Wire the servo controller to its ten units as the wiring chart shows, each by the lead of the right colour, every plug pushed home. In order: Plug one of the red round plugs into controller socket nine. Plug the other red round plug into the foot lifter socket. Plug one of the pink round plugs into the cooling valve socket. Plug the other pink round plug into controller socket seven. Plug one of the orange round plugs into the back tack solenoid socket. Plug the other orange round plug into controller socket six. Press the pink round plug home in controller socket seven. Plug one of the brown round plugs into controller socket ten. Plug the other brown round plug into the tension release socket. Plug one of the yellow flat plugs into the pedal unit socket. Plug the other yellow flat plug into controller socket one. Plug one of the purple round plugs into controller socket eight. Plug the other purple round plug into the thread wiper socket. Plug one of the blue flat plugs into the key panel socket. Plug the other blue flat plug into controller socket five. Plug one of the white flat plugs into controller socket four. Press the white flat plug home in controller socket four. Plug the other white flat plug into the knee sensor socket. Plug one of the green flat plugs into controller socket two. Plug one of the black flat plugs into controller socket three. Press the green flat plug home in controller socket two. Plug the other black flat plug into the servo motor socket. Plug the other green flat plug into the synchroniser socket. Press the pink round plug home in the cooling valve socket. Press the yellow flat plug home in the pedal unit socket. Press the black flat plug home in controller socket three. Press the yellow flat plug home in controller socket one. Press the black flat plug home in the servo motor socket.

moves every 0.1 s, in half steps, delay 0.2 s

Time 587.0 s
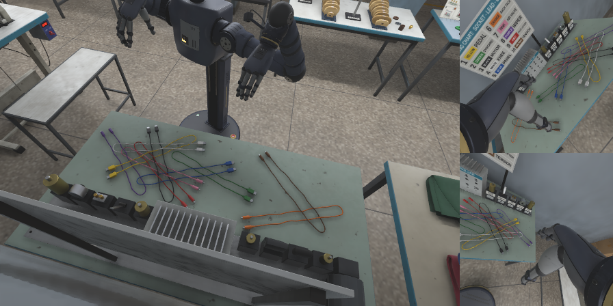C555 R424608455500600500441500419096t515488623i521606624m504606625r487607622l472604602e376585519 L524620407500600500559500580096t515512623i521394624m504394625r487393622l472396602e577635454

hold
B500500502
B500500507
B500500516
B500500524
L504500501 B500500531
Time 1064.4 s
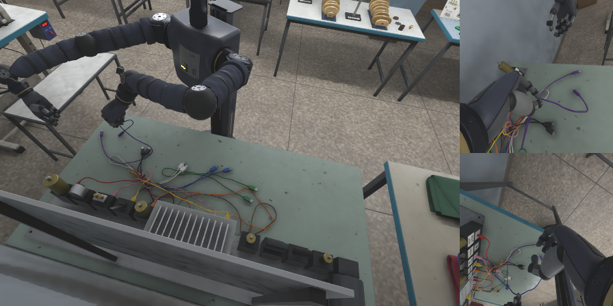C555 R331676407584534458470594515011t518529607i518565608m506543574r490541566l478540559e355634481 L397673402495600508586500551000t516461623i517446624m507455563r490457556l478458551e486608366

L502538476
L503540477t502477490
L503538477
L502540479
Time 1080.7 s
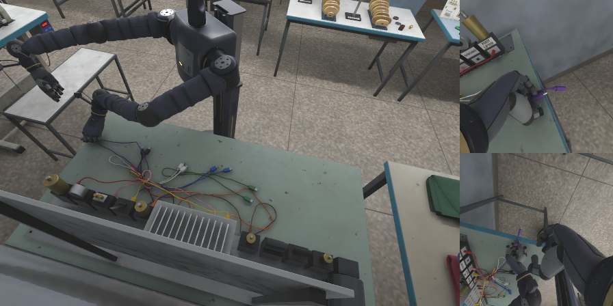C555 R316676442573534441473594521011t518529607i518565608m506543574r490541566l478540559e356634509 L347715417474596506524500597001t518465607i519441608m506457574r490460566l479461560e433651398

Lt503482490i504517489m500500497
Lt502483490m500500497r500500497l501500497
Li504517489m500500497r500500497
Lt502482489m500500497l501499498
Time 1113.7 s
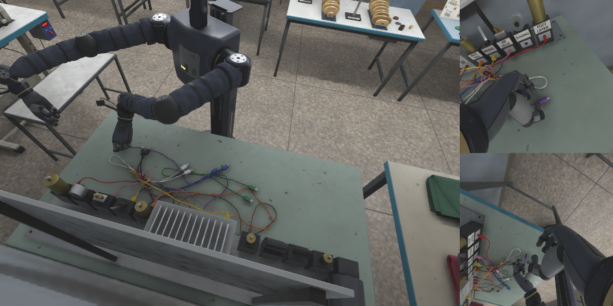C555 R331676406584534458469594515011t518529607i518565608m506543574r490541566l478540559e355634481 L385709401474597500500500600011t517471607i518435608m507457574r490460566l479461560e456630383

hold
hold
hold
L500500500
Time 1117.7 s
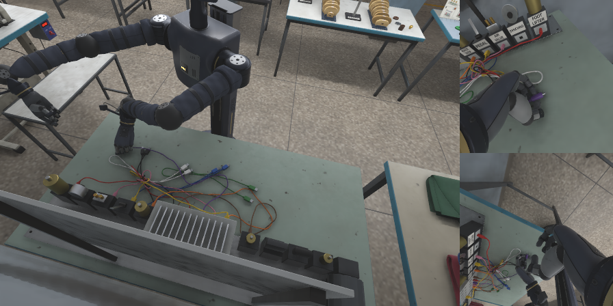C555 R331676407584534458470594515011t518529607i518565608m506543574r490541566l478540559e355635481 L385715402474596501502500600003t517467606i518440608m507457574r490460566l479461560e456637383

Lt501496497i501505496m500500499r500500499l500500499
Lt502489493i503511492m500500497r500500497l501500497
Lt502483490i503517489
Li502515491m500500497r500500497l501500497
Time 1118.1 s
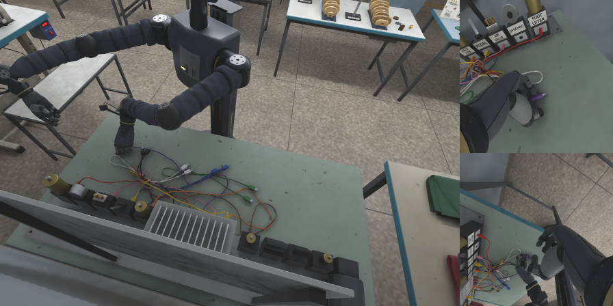C555 R331676407584534458469594515011t518529607i518565608m506543574r490541566l478540559e355635481 L385715402474597501502500600001t518466605i520443607m507457572r490460564l479461558e456637383

Lt502487494i500513493m500500497r500500497l500500497
L500500500t502492497i501509496m500500497
L500502500t502494498i501508497m500500497r500500497l500499498
Lm500500497l500499498
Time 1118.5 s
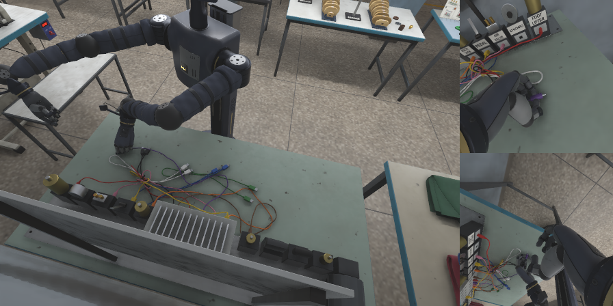C555 R331676407584534458469594515011t518529607i518565608m506543574r490541566l478540559e355635481 L385715402474596501502500600000t517465605i519443607m507457568r491460561l479461555e456637383

Lt501492497i500509496m500500497r500499497l500499498
Lt501490495i502510494m500500497l500499498
Lt501488494i502512493m500499498r499499498
Lt502486493i503514492r499499499l500499499
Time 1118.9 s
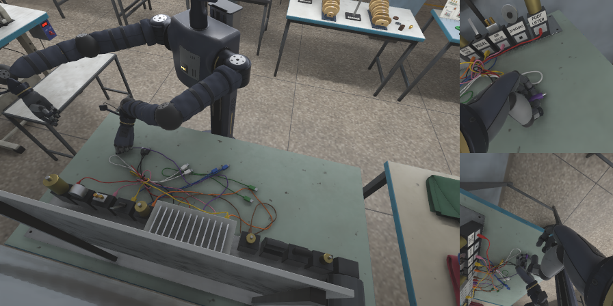C555 R331676407584534458469594515011t518529607i518565608m506543574r490541566l478540559e355635481 L384715402474596501502500600000t518465606i519443607m507457565r491459557l479460552e456637383

Lt502485492i501515491m500499499
Lt503484491i499516489r500499499
Lr500499499
Li503516490r500499499
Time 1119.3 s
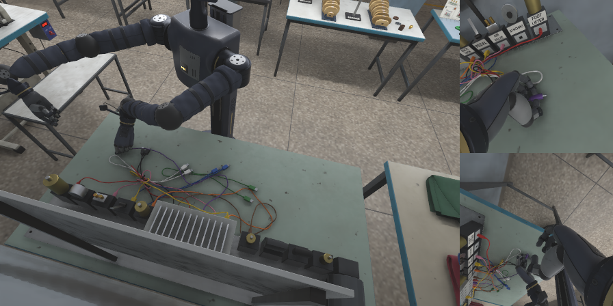C555 R331676407584534458470594515011t518529607i518565608m506543574r490541566l478540559e355635481 L384715402474596501502500600000t517465605i519444607m507455563r490458556l478459551e456637383

hold
L501500501
L503498506
L506498514e499506501
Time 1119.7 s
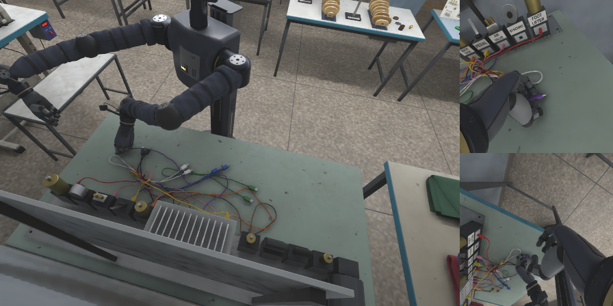C555 R331676407584534458469594515011t518529607i518565608m506543574r490541566l478540559e355635481 L385715402474596501502500600000t517465605i519444607m507455563r490457556l478459551e456637383

L508498520t503488495i502512493m500499499l500499499e501516501
L511498523t502493498i501508496r500499499e503520500
L511498520t502494498e501516501
L508504517t502493497
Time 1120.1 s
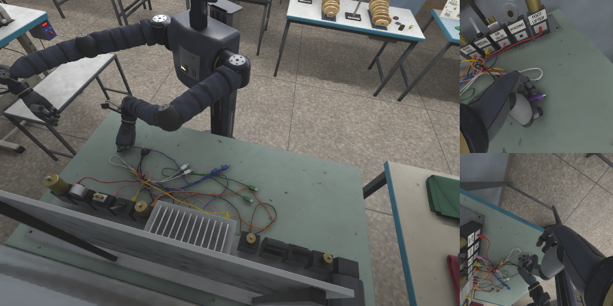C555 R331676407584534458469594515011t518529607i518565608m506543574r490541566l478540559e355635481 L386715406474596501502500600001t517465606i519443608m507454562r490457555l478458550e457639383

L504502510
L503502506
Lt501492496l500501501
Lr500500501
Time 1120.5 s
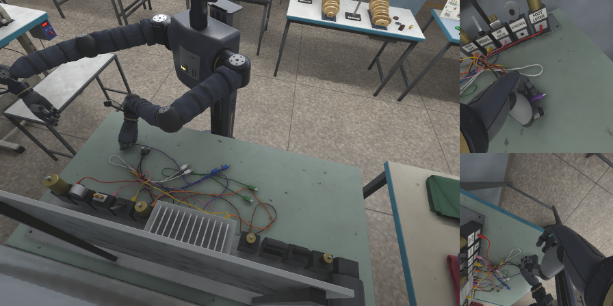C555 R331676407584534458469594515011t518529607i518565608m506543574r490541566l478540559e355635481 L387715408474596501502500600002t518466606i519443608m507454562r490456555l478458550e456641384

Lm500501501
Lt501494497i501506497
Lt500499499i500501499m500499500r500500499
Lt500501500i500499500m500499499
Lt500503501i500498500
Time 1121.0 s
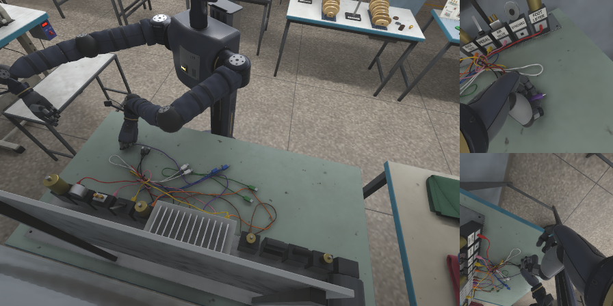C555 R331676407584534458469594515011t518529607i518565608m506543574r490541566l478540559e355635481 L387715408474596501502500600002t518466606i518443608m507455563r490457556l478458551e456641384

Lt500504500i500497500
Lt500506500i499493500m500501501r500500501
Lt500506500i499493500m500502506r500502504l501501504
Lt499505500i499493500m500502508r500504505l501501503
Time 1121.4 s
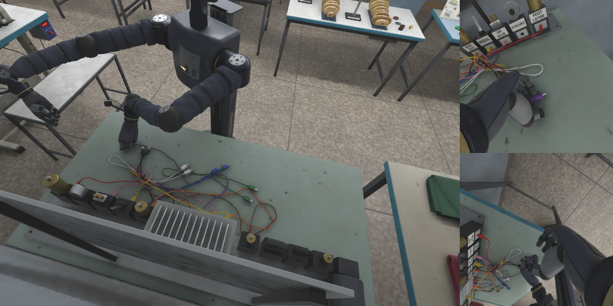C555 R331676406584534458469594515011t518529607i518565608m506543574r490541566l478540559e355635481 L387715408474596501502500600008t518470606i518439607m507454562r490457555l478458551e456641384

Lt499503501m500501508r500501505l501502506
Lt499501501i500499500m499500507r500501507l501501506
L501498501t500495500i501505499m500500503r500500504l500501503
L501496501t501490497i502511496m500500498r499500500l500500499
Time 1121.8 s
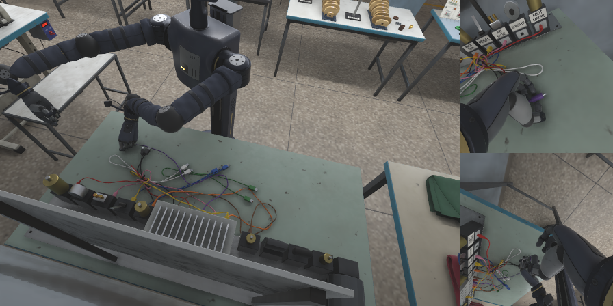C555 R331676407584534458469594515011t518529607i518565608m506543574r490541566l478540559e355635481 L387715408474596501502500600015t518474606i517433607m506457572r490459563l479461558e456641384

L500494500t501484494i502515493r500500497
L499492499t500502501i499497502m500500499r500500499l501500500
L500492500i499493504m500500502r500500502l500500502
Lt499507502i498492503l500500502
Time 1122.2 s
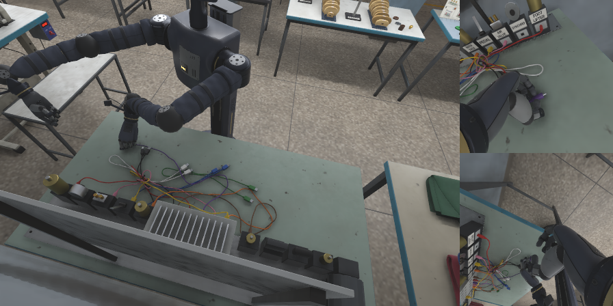C555 R331676407584534458470594515011t518529607i518565608m506543574r490541566l478540559e355635481 L387714408474597501502500600002t518466605i519441605m507457570r490460562l479461557e456640383

Lt499503501i499497501m500500502r500500502l500500502
Lm500500502r500500502
Lt500499500i500501500
hold
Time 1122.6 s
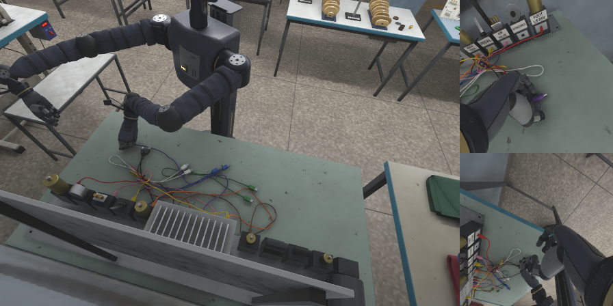C555 R331676407584534458470594515011t518529607i518565608m506543574r490541566l478540559e355635481 L387714408474596501502500600012t517472607i517434608m507457573r490460566l479461560e456640383

hold
L499498501499502499500
L497496500
hold
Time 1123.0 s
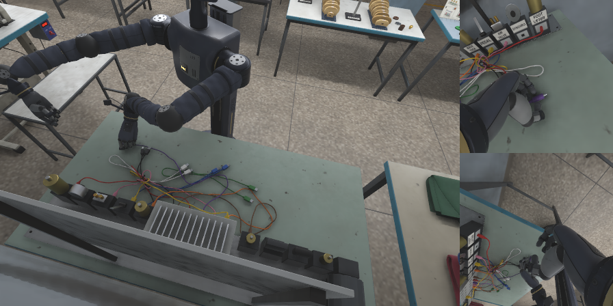C555 R331676406584534458469594515011t518529607i518565608m506543574r490541566l478540559e355635481 L387714408474597501503500600011t517471606i517435608m507457574r490460566l479461560e456640383

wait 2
L501502501
L504504501
L504504501501500501500
L503504500
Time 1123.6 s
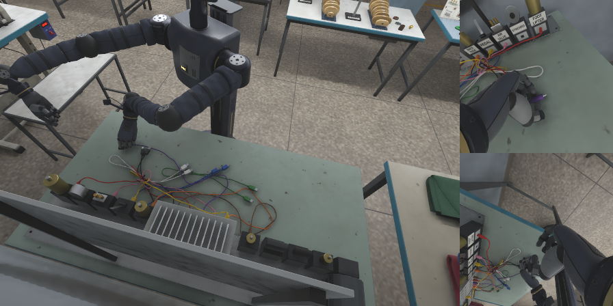C555 R331676406584534458470594515011t518529607i518565608m506543574r490541566l478540559e355635481 L387714408474597500503500600011t517471606i517435608m507457574r490460566l479461560e456640384

L500504500
L500504500
L500504500
L500504500
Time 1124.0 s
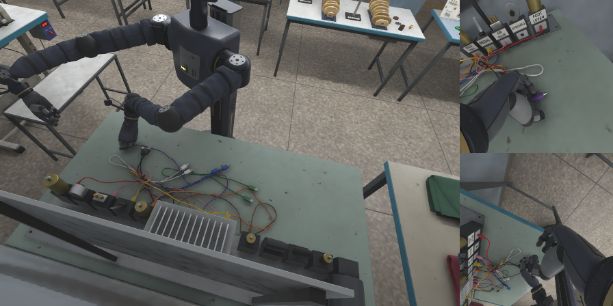C555 R331676406584534458469594515011t518529607i518565608m506543574r490541566l478540559e355635481 L388715408474596501503500600011t517471606i517435608m507457574r490460566l479461560e457640383

L500504500
L500504500
L501506499
L500500500
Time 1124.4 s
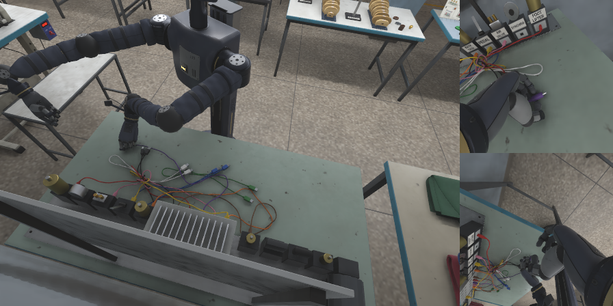C555 R331676407584534458469594515011t518529607i518565608m506543574r490541566l478540559e355635481 L387715408474596501503500600011t517471606i517435608m507457574r490460566l479461560e456641384

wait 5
Lt500498500i500503500
Lt500496500i501505500
Li501505500
L500502500t500497500i501505500
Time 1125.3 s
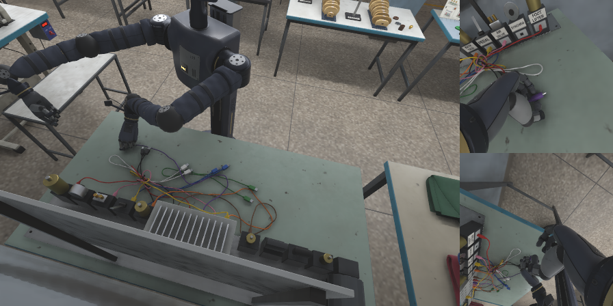C555 R331676407584534458470594515011t518529607i518565608m506543574r490541566l478540559e355635481 L387715408474596501503500600009t517470606i518436608m507457574r490460566l479461560e456641384

Lt500498500i500505500
Lt500498500i500505500
Lt500500499i500502499
Lt501492496i502508495m500500498r500500498l500500498
